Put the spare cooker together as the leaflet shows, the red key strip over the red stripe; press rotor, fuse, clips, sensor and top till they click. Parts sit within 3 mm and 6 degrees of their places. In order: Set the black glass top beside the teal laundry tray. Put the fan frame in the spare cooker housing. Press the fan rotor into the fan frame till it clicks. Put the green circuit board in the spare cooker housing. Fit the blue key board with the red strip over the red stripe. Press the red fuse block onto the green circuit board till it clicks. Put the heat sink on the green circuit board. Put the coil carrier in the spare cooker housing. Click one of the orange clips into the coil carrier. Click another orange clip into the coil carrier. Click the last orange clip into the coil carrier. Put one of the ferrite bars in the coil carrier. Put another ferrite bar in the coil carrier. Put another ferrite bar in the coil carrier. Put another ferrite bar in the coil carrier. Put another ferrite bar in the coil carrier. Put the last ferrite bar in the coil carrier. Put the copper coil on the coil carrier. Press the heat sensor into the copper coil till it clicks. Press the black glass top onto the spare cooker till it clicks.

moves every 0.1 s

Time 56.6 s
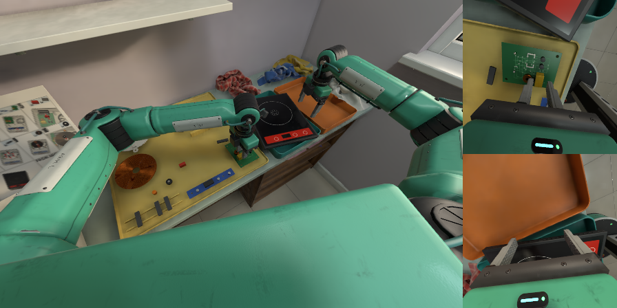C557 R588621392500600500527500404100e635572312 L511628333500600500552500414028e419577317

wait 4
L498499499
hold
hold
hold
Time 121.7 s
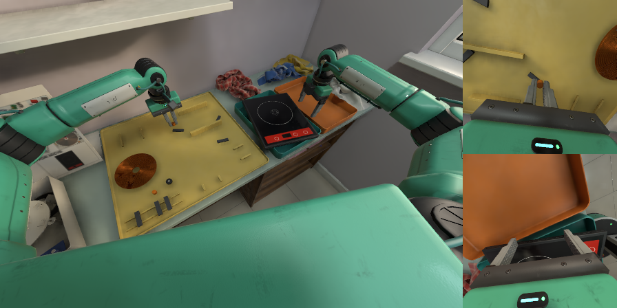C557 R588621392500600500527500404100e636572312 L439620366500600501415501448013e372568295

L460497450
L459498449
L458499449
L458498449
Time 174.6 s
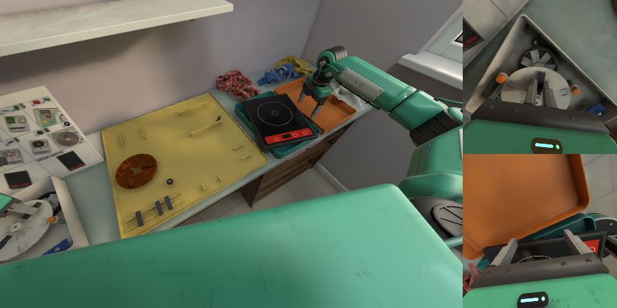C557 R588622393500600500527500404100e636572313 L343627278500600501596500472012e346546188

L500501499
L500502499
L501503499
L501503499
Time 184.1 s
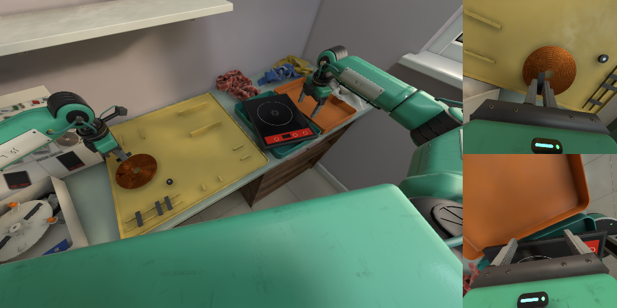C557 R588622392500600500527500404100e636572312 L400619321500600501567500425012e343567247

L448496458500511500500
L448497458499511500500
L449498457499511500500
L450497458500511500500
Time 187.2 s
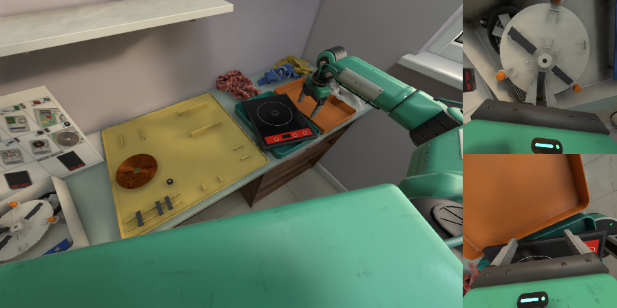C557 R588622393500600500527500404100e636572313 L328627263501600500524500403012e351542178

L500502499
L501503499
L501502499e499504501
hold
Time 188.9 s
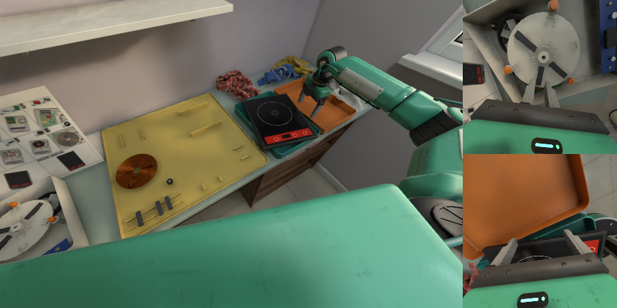C557 R588622393500600500527500404100e636572313 L328618263501600500524500403019e352541176

hold
L500499499
hold
hold
B496498500
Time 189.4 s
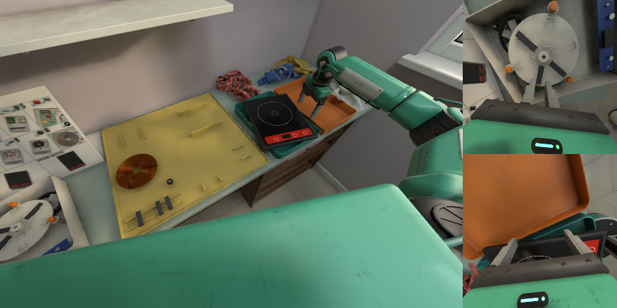C557 R588622393500600500527500404100e636572313 L328617263501600500524500403019e352541175

B486492501
B473483503
B463477503
B460476503
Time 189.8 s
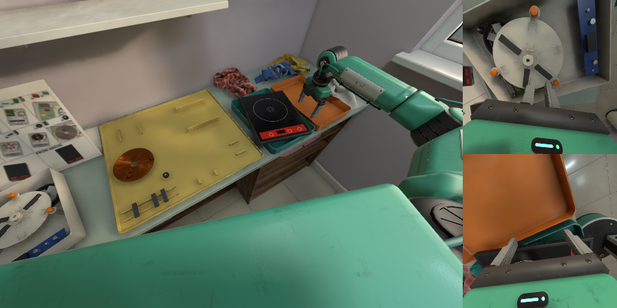C557 R589622392500600500527500404100e639572309 L328617262501600500524500403019e356541171

B465480503
B476486502
hold
hold
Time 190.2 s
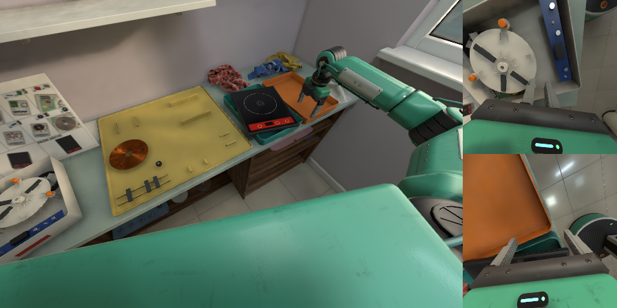C557 R587622394499600500527500404100e634573314 L327616264500600501524500403019e351541177

hold
hold
hold
hold
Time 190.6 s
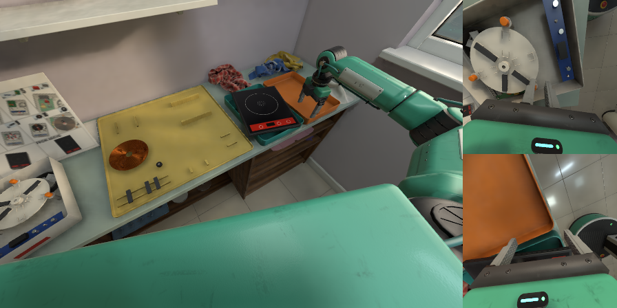C557 R588622393500600500527500404100e636572312 L328617263501600500524500403019e352541175

hold
hold
hold
hold
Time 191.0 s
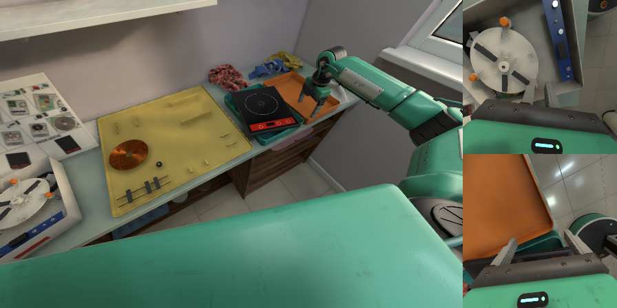C557 R588622393500600500527500404100e636572313 L328617263501600500524500403019e352541175

L509500501500504500504
L519501505500509500500
L534502512500516500500
L548503516500523500500
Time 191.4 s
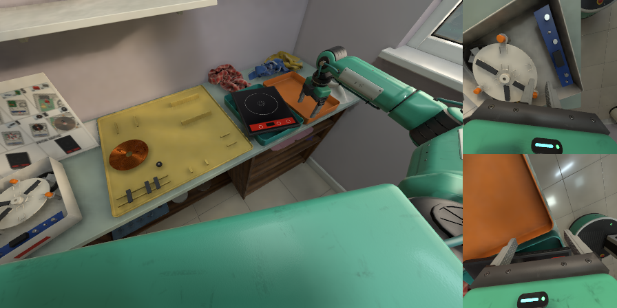C557 R588622393500600500527500404100e636572313 L336618266501600500510500401023e351541177

L557504519500527500500
L560504521501529500500e489512520
L560504521501529500500
L560504521500529500500
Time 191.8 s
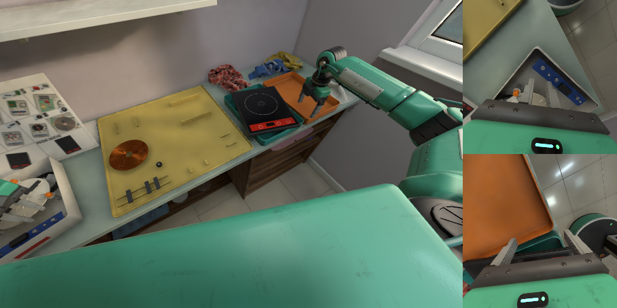C557 R588622393500600500527500404100e636572313 L361620275500600500468500405023e347545185

L561505521500529500500
L562505521500530499500
L562505520500530499500
L560505520500528500500
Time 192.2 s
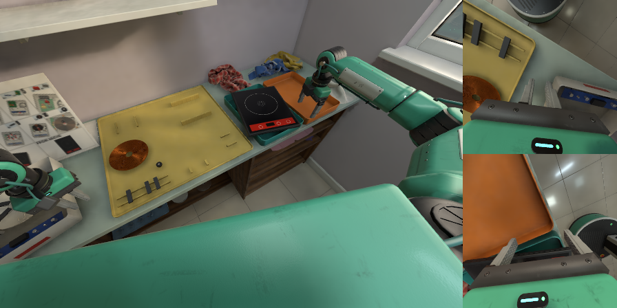C557 R588622393500600500527500404100e636572313 L387622284500600500430500428023e341554205

L553506518500523500500
L545510515500517500500
L533515511501509499500
L522519507e504514528
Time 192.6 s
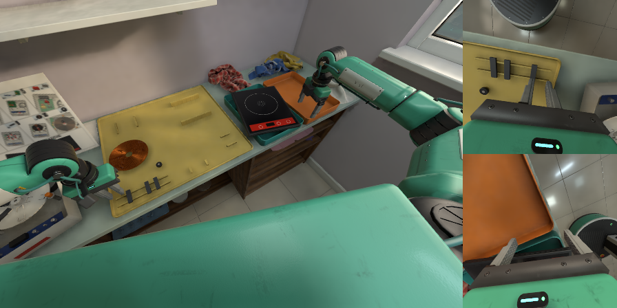C557 R588622393500600500527500404100e636572312 L407627291500600500414500449023e340566227

L511517503e503507517
L503513501
L500507499
hold
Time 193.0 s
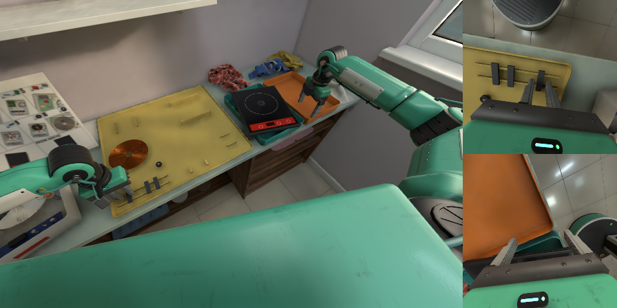C557 R588622393500600500527500404100e636572312 L410632293500600500414500449023e340567231

L500500499
hold
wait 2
L500501499
L500504500500499500500
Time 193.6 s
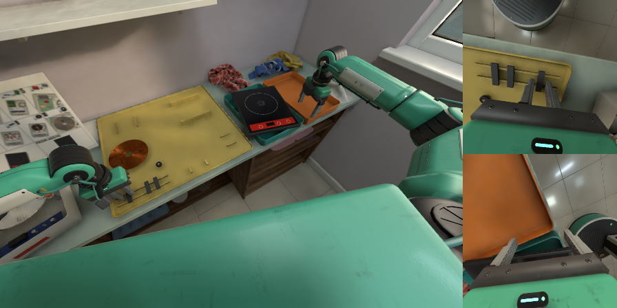C557 R588622393500600500527500404100e636572312 L410633293501600500414501449023e340568231

L500506500
L500506499
L500504499
L500502499
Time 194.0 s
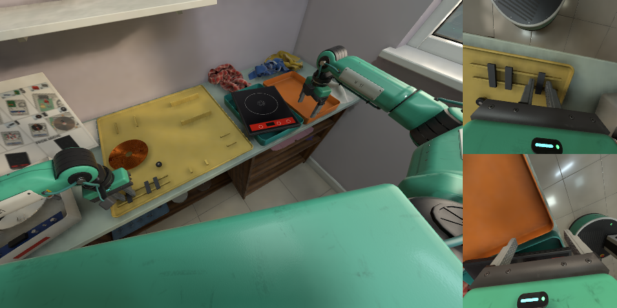C557 R588622393500600500527500404100e636572312 L410636293501600500414501448023e341568231

L500501499
hold
hold
L500499499500500500476
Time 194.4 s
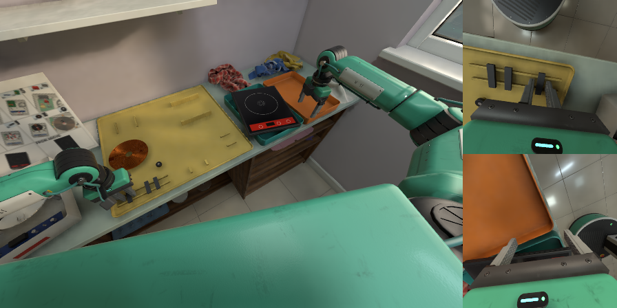C557 R588622393500600500527500404100e636572312 L410636293501600500414501448023e341569231

hold
hold
hold
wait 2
L500491500
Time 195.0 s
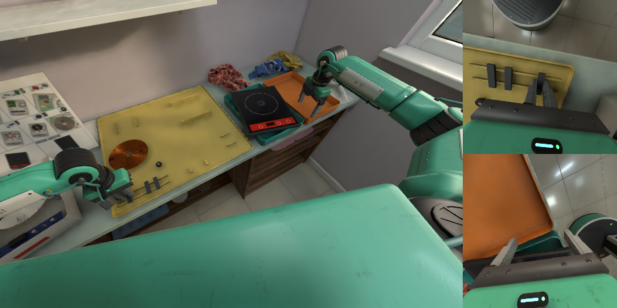C557 R588622393500600500527500404100e636572312 L410636293501600500414501448012e341568231

L500482500
L497475499
L491474498500499500500
L477477498500493500500
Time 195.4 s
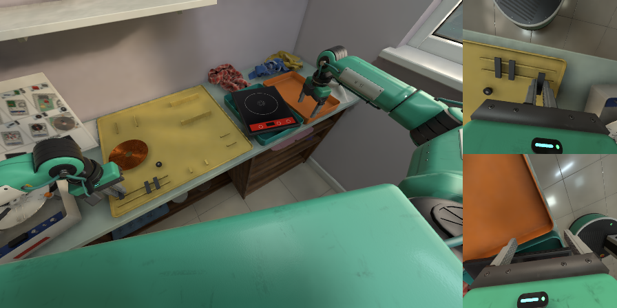C557 R588622393500600500527500404100e636572312 L407625293501600500415501447012e340565229

L463483497499486500500
L454488496500479500500
L451492496500473501500
L451494497500470501500
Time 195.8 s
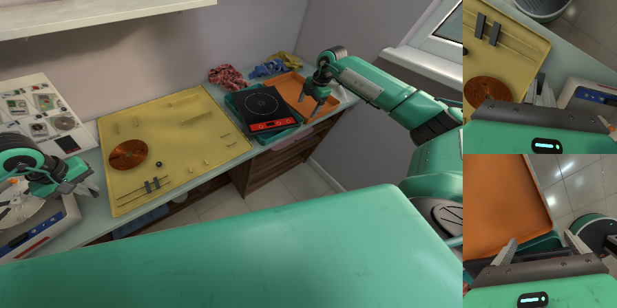C557 R588622393500600500527500404100e636572313 L387621292500600500438500421012e340558213

L451495497500470500500
L450495497500471500500
L450495496500471501500
L451495496500470501500
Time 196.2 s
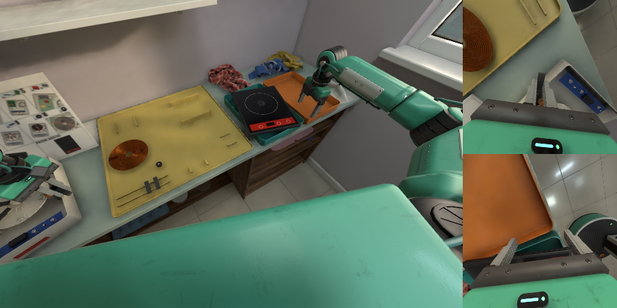C557 R588622393500600500527500404100e636572313 L365619290500600500479500402012e341553202

L451495496500470501500
L452496497500470500500
L453498497501473500500
L459503497501483501500
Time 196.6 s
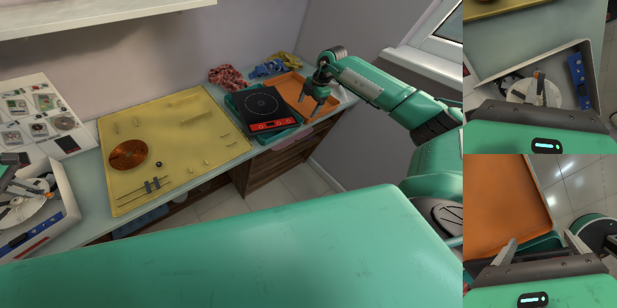C557 R588622393500600500527500404100e636572313 L344618289501600500520500402012e343550197

L467509497500493501500
L480514498
L492516499
L499512500
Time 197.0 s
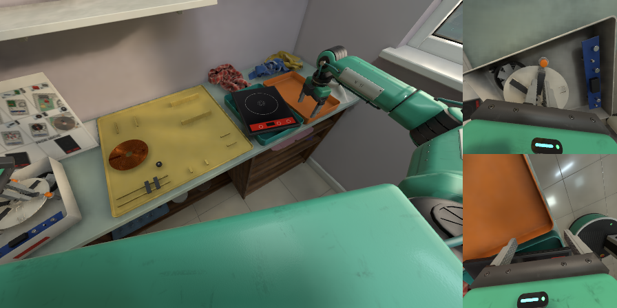C557 R588622393500600500527500404100e636572313 L337624289500600500523500403012e343550197

L500507499
L501503499
L501501499
L501500499
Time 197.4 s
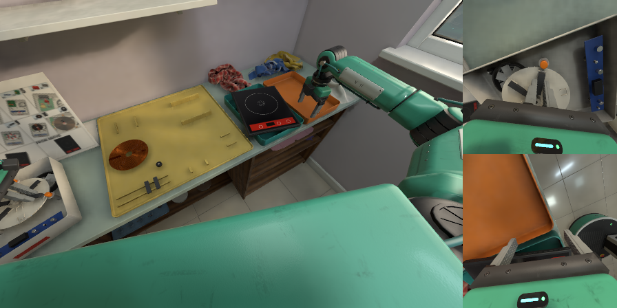C557 R588622393500600500527500404100e636572313 L337626289500600500523500403012e342550198

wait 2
L500499499
L500500499
L499502499
L499502500
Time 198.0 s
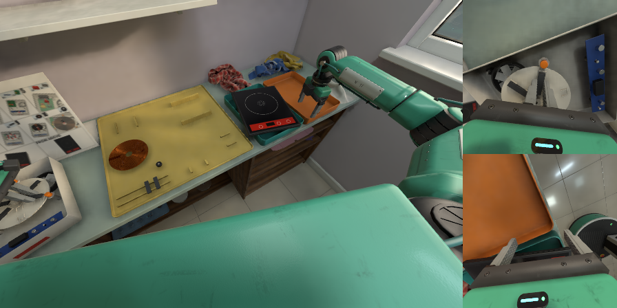C557 R588622393500600500527500404100e636572313 L336627289500600500523500403012e342550198

L500502500
L501503499
L501503499
hold
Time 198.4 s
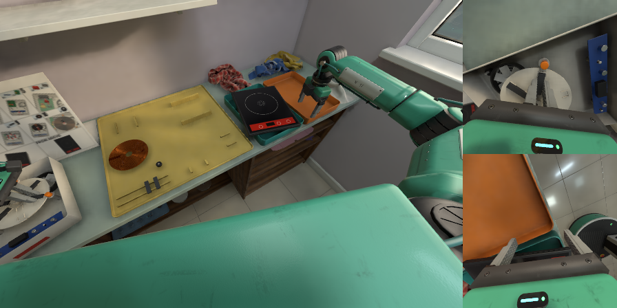C557 R588622393500600500527500404100e636572313 L336628289500600500523500403012e342550198

hold
hold
L500500499500500500514
L500500499500500500507
hold
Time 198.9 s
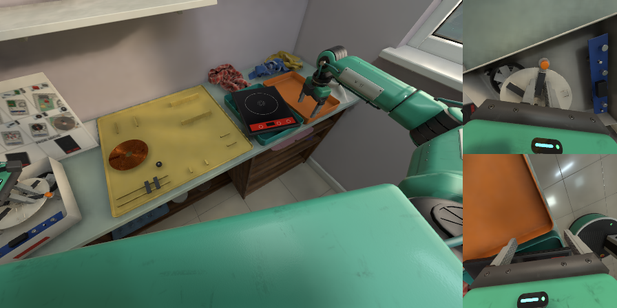C557 R588622393500600500527500404100e636572313 L336629289500600500523500403019e342550198

L501499499
L501495499
L500487499
L503481500
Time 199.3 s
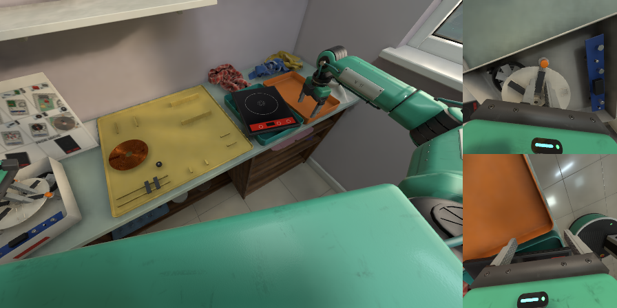C557 R588622393500600500527500404100e636572313 L337625289500600500523500403019e342550198

L508478500
L520480502500503500504
L537486505500509500500
L549494507500517500500
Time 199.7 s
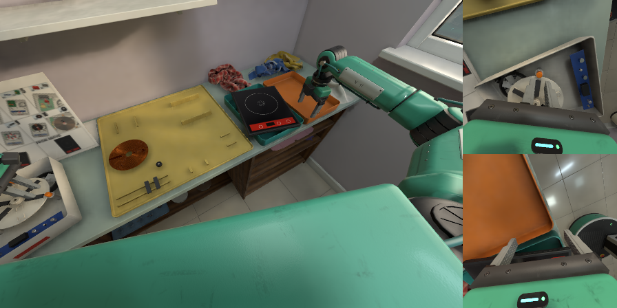C557 R588622393500600500527500404100e636572313 L348618291500600500514500401019e342550198

L554500507500524500500
L556502508500527500500
L557503508500528500500
L557504508500528499500
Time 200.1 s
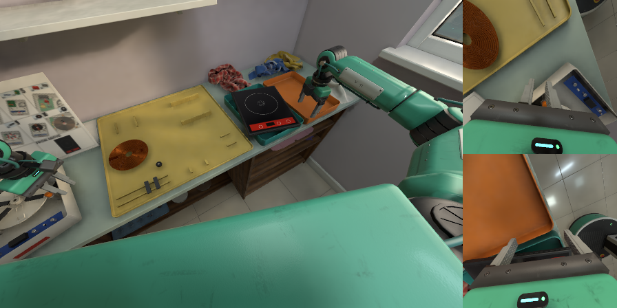C557 R588622393500600500527500404100e636572313 L372620294499600500473500404023e341554206

L557504508500528499500e496515535
L556503507500528500500e497514541
L556503507500528500500
L556504506500528499500
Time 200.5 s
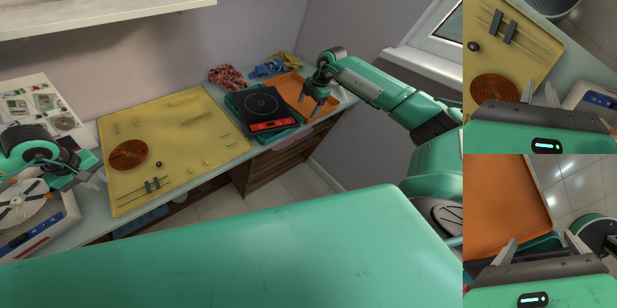C557 R588622393500600500527500404100e636572313 L394621298499600500440500420023e339561223

L555505506500527499500
L551506506500524500500
L546507505500518500500
L537512504500511499500
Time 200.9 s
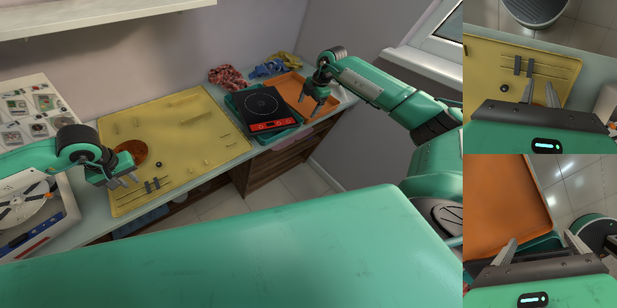C557 R588622393500600500527500404100e636572312 L416624300500600500416500446023e343570244

L526517502
L515518500500501500500
L506515500
L501510499
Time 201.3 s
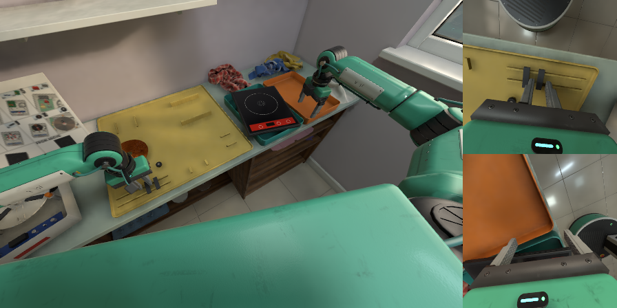C557 R588622393500600500527500404100e636572312 L424632301500600500414500450023e346576251

hold
hold
hold
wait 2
L499500500
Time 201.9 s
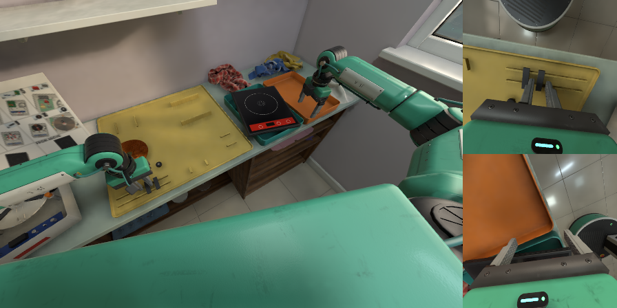C557 R588622393500600500527500404100e636572312 L424633301500600500414500450023e346576251

hold
L499499499
hold
hold
L500502499
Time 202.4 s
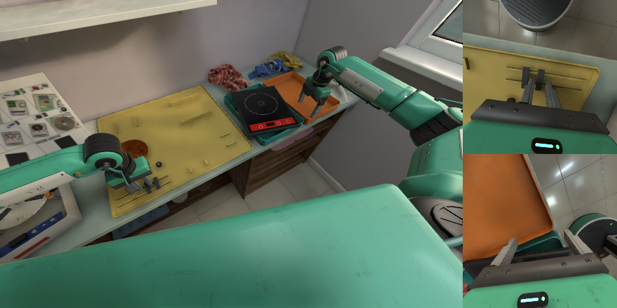C557 R588622393500600500527500404100e636572312 L424633301500600500414500450023e346576251

L501505498500499500500
L501506498
L500506499
L500505499
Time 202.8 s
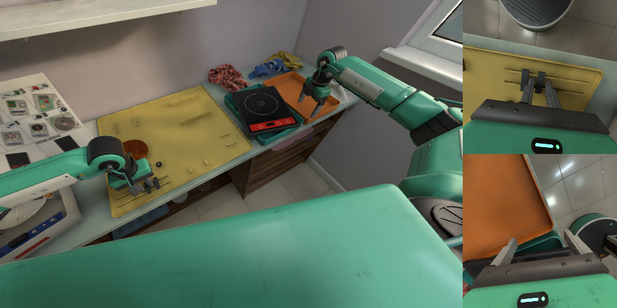C557 R588622393500600500527500404100e636572312 L424636301500600500414500449023e346577251

L500503499
hold
hold
L500500499500500500476
hold
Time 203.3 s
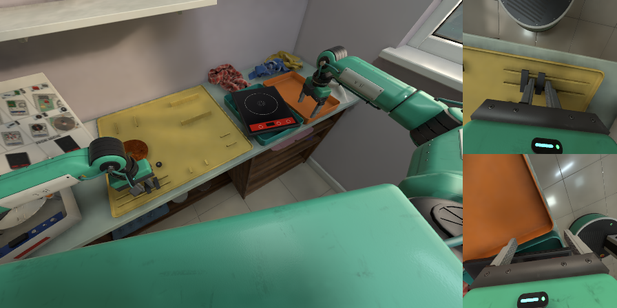C557 R588622393500600500527500404100e636572312 L424636301500600500414500449013e346577250

hold
hold
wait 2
L500492500
L500483499
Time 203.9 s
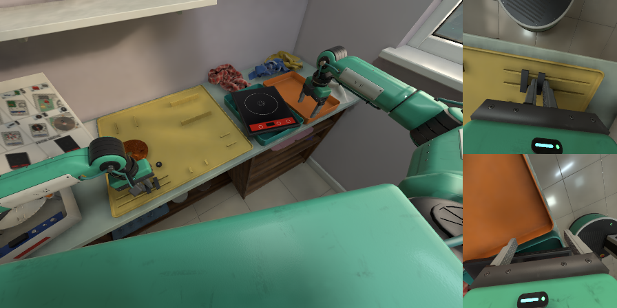C557 R588622393500600500527500404100e636572312 L424635301500600500414500449012e346577251

L498477498
L493475497e494484495
L479477494500499500500
L464482490500498500500
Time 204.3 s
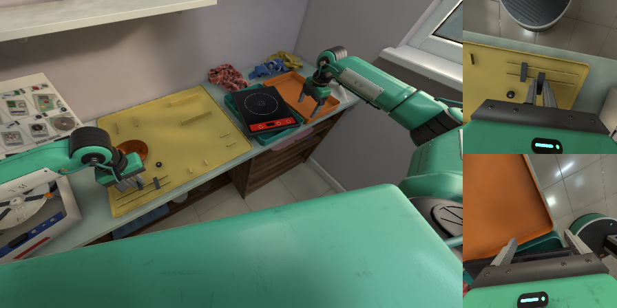C557 R588622392500600500527500404100e635572312 L419625300500600500414500448012e343571246

L451489486500497499500
L443493484500496500500
L440494484500495501500
L442495484500495500500
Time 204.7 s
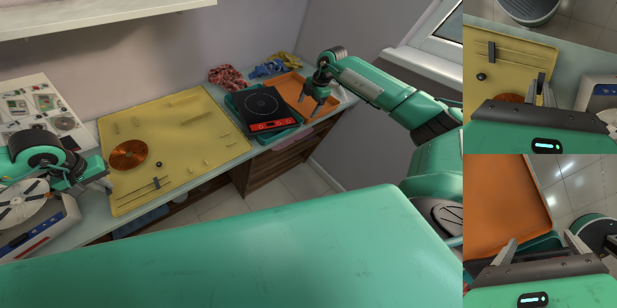C557 R588622393500600500527500404100e636572312 L396622294500600500417500443012e339561221

L442495484500495500500
L442495483500495501500
L441495482500496501500
L440495482500496500500
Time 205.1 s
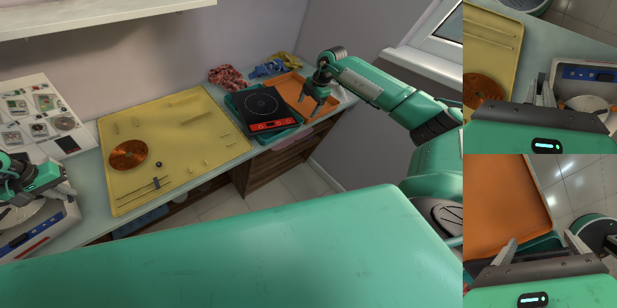C557 R588622393500600500527500404100e636572313 L371620287500600500422500438012e342551199

L442495483500495500500e508489470
L443495484500495501500
L447497485500496501500
L454500486500496501500
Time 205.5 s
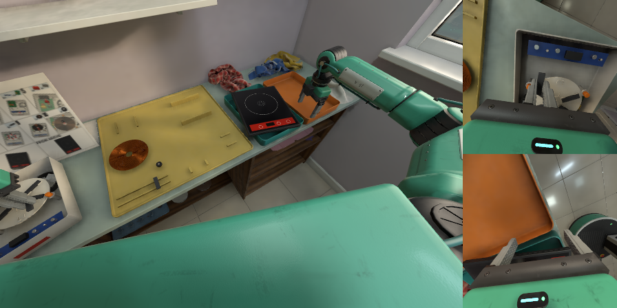C557 R588622393500600500527500404100e636572313 L346618280501600500426501433012e346547188

L462506489
L471512492
L484515495
L494515497
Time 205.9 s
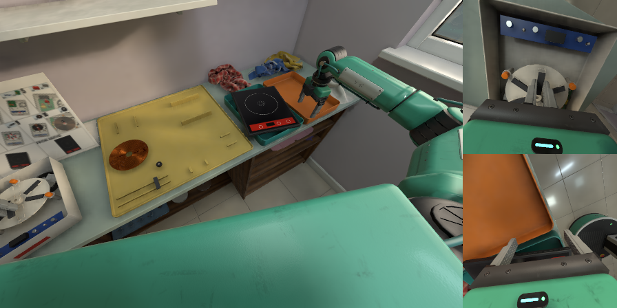C557 R588622393500600500527500404100e636572313 L333623277500600500428500431012e346545187

L499510499
L500505500
L501503500
L501502499
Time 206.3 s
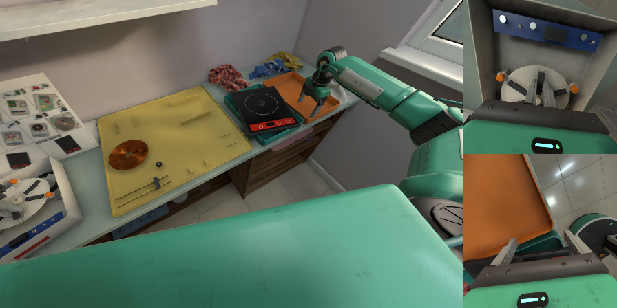C557 R588622393500600500527500404100e636572313 L332626277500600500428500431012e346546188

hold
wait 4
L501499499
L502499499
hold
